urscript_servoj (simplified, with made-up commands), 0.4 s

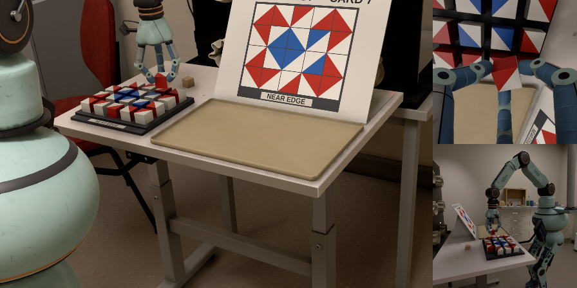R joints -14 46 90 -4 37 41, 520 138 817, 0 -1 -100, 91 -40 0, 35, tips 0 -25 146, 22 13 146, -22 12 147. Torso joints 281. Base. Camera -538 -780 1312, 72 52 -45, 55 -83 -9
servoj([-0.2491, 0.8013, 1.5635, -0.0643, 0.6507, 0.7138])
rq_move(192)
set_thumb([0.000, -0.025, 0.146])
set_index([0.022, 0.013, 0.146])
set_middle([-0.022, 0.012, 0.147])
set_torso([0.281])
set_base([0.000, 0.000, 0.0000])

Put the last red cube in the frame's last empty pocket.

servoj([-0.3832, 0.9132, 1.3331, -0.0680, 0.7735, 0.1715])
rq_move(220)
set_thumb([0.000, -0.022, 0.145])
set_index([0.017, 0.009, 0.144])
set_middle([-0.017, 0.009, 0.145])
set_base([0.000, 0.000, 0.0002])
